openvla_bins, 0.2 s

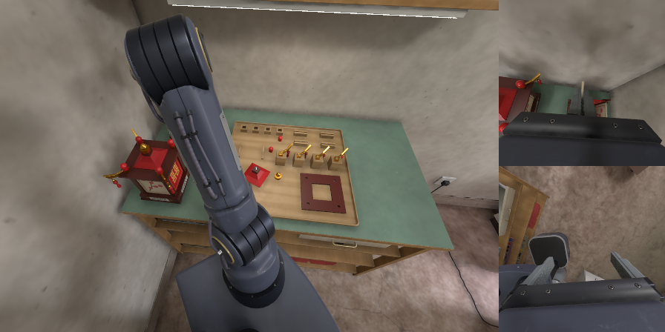R 545 467 131, 0 57 82, 47 72 -51, 110. L -309 -276 692, -67 21 71, 12 -92 39, 3. Base. Head 62 55. Camera 723, 0 -57 -82

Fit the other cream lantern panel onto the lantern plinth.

128 128 128 128 128 128 255 129 128 136 122 126 129 0 128 128 128 128 128
